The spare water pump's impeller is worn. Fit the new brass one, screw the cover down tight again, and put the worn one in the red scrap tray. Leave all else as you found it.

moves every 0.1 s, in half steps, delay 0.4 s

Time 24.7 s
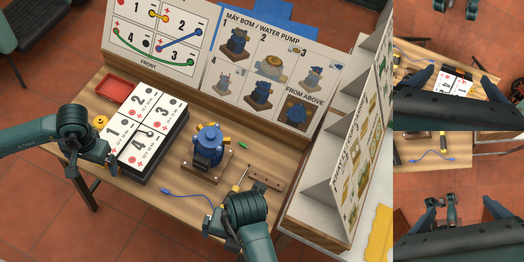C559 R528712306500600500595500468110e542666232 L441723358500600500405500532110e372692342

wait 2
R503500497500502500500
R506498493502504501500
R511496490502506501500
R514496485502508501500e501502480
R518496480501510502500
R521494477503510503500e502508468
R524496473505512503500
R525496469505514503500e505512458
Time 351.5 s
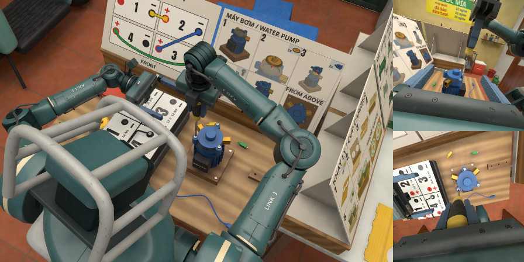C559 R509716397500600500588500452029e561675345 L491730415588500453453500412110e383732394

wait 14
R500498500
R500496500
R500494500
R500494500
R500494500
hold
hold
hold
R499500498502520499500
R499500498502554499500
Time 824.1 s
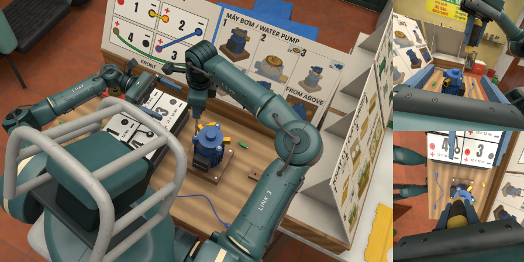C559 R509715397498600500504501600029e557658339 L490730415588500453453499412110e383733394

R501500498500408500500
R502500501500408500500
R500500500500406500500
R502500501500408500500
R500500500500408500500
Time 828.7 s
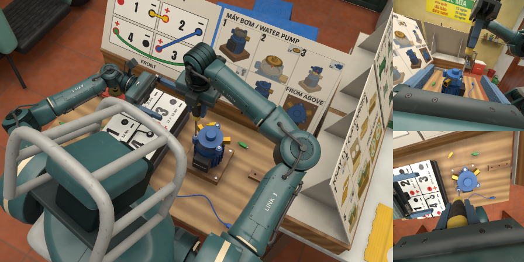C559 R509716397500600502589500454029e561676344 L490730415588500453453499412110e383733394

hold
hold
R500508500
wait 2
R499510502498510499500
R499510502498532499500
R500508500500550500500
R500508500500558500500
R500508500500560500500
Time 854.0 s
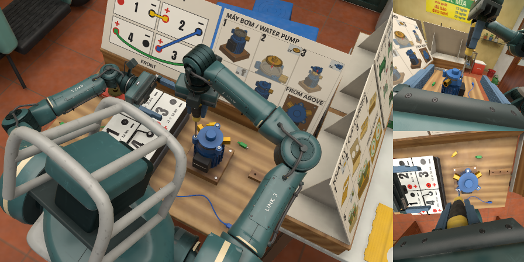C559 R509717397501600502593500462029e561676345 L490730415588500453453499412110e383733394

R501520502498560501500
R502518501498560501500
R502518499499558502500
R499518502498560499500
R500520500498560499500
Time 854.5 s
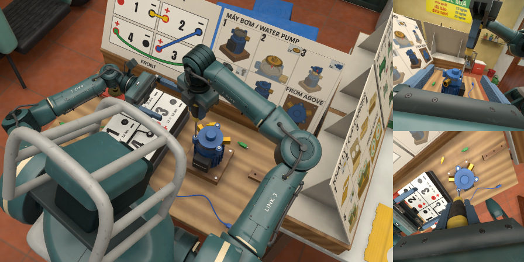C559 R509717397501600502565501424029e561675344 L490730415588500453453499412110e383733394

R500520500498560499500
R501518498500560500500
R499518502498558499500
R502520501498560501500
R502520501498560501500
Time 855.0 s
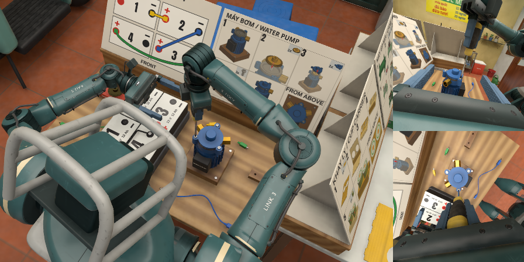C559 R509717397502600501516501401029e560673344 L490730415588500453453499412110e383733394

R501518498500560500500
R500520500498560499500
R499520502498560499500
R499520502498558499500
R499518502498560499500
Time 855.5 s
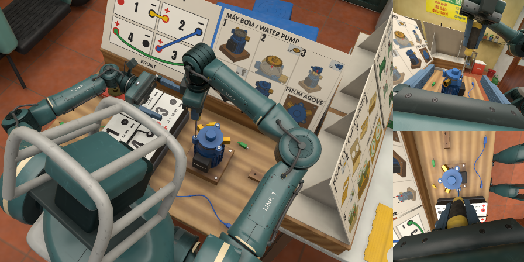C559 R509717397501600500463501407029e560672344 L490730415588500453453499412110e383733394

R502518499499560502500
R502520499499558502500
R499520502498560499500
R500520500498560499500
R500520500498560499500
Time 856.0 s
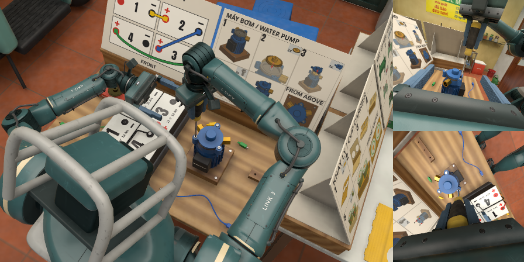C559 R509717397502600499420501440029e559670344 L490730415588500453453499412110e383733394

R501520498500560500500
R500518500498560499500
R502520501498560501500
R502520501498558501500
R500520500498558499500
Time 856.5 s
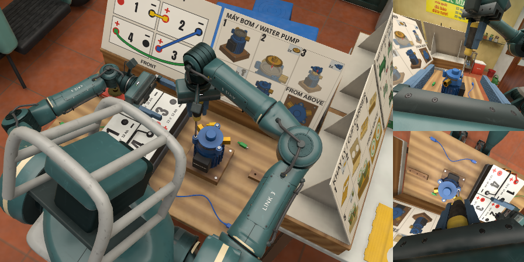C559 R509717397500600499401500490029e560668343 L490730415588500453453499412110e383733394

R500520500498560499500
R500520500498560499500
R500520500498560499500
R500520500498560499500
R500520500498558499500
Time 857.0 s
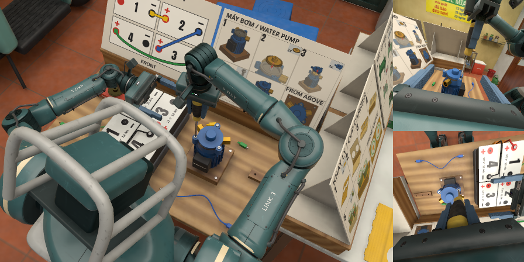C559 R509717397499600499409500543029e560666342 L490730415588500453453499412110e383733394

R502520501498558501500
R502520501498560501500
R500520500498560499500
R500520500498560499500
R500520500498560499500
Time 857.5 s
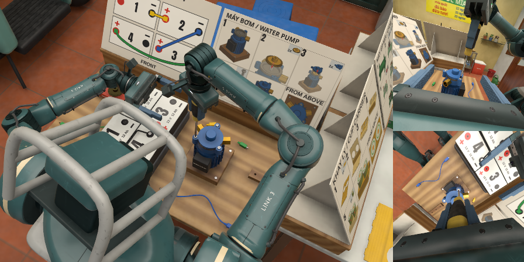C559 R509717397499600500449500586029e559663341 L490730415588500453453499412110e383733394

R500520500498560499500
R500520500498560499500
R500520500498558499500
R504514501498546501500
R500504500498520499500
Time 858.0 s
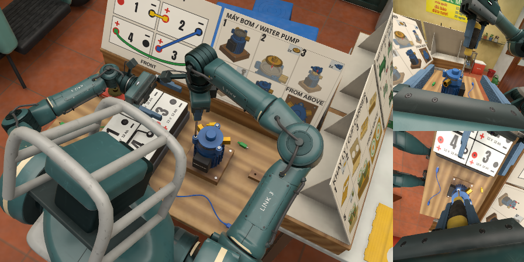C559 R509717397498600500496500600029e558661340 L490730415588500453453499412110e383733394

R500498500498500499500
R501498498500492500500
R501496498500492500500
hold
R500494500
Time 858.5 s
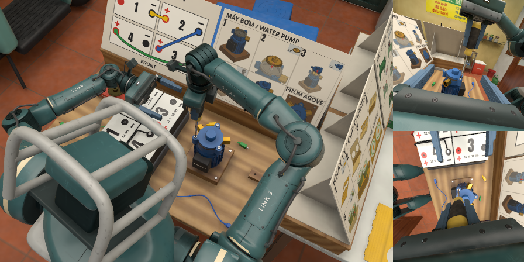C559 R509717397498600501537500593029e557658339 L490730415588500453453499412110e383733394

R500494500
hold
R500498500
hold
hold
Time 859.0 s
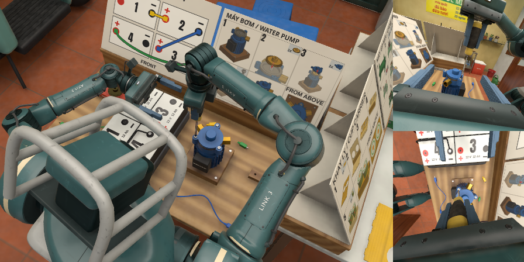C559 R509716397499600500532500595029e557658339 L490730415588500453453499412110e383733394

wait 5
R500500500500482500500
R500500500500448500500
R500500500500420500500
R500500500500408500500
R500500500500408500500
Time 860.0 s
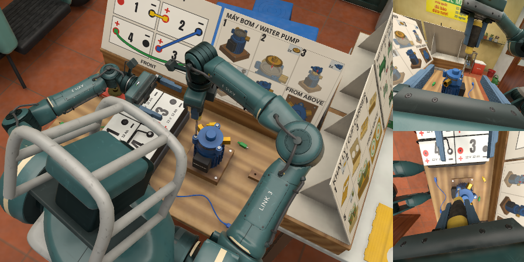C559 R509715397499600500531500595029e557658339 L490730415588500453453499412110e383733394

R500500500500410500500
R502500499500408500500
R500498500500408500500
R500500500500406500500
R500500500500406500500
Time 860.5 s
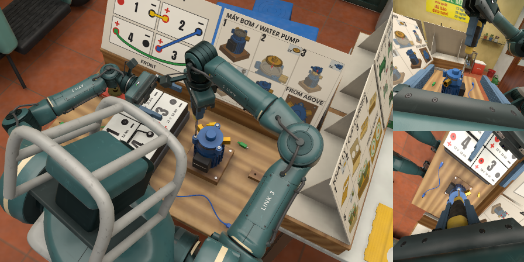C559 R509715397499600499458500591029e559663340 L490730415588500453453499412110e383733394

R501500498500408500500
R500500500500408500500
R498500499500408500500
R499500502500408500500
R500500500500406500500
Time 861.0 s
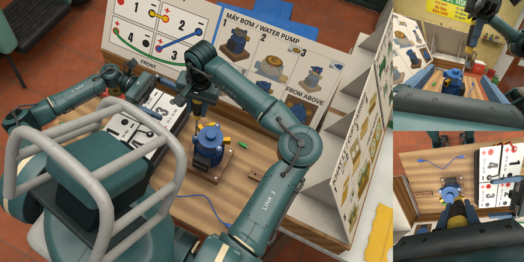C559 R509715397500600498404500528029e559667342 L490730415588500453453499412110e383733394

R500500500500408500500
R500500500500408500500
R501500498500408500500
R500500500500408500500
R500500500500408500500e502504501
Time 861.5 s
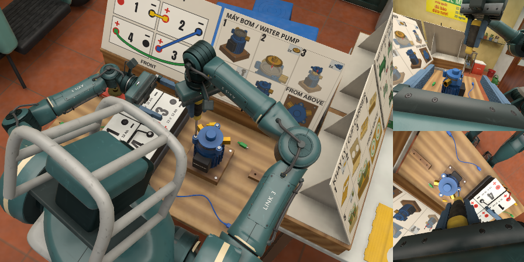C559 R509715397501600499421500439029e560672344 L490730415588500453453499412110e383733394

R500500500500406500500
R500500500500408500500
R499500502498408499500
R499500502498408499500
R500498500500408500500
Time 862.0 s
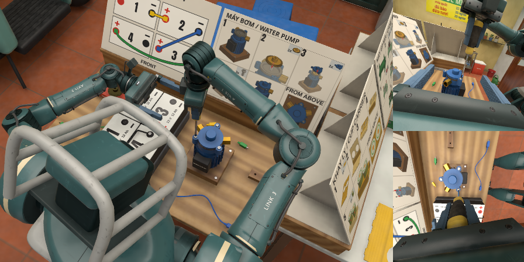C559 R509715397502600500486500401029e560674344 L490730415588500453453499412110e383733394

R498500499500406500500e503500497
R500500500500408500500e502486494
R500500500500408500500
R500498500500424500500
R501500498500460500500
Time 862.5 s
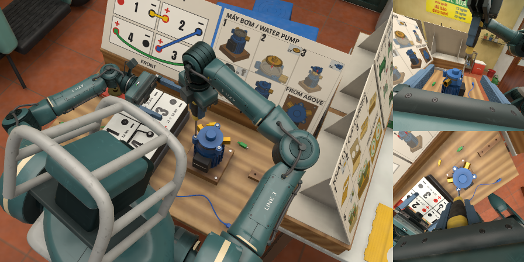C559 R509715397501600501571500430029e560676345 L490730415588500453453499412110e383733394

hold
hold
hold
hold
hold
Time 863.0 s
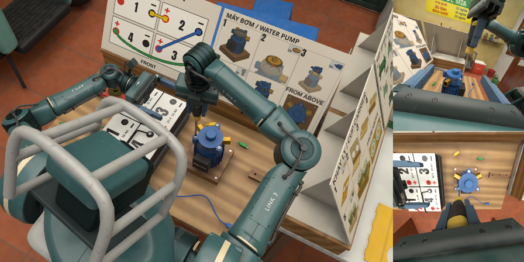C559 R509715397500600502597500474029e561676344 L490730415588500453453499412110e383733394

R499500502
R499498502500498500500
hold
hold
R500500500
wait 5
R500502500
R498506499
R498506499
R500506500
R500506500
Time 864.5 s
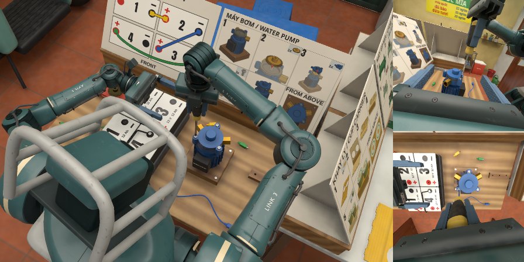C559 R509715397500600502597500475029e561676344 L490730415588500453453499412110e383733394

R500506500
hold
hold
hold
hold
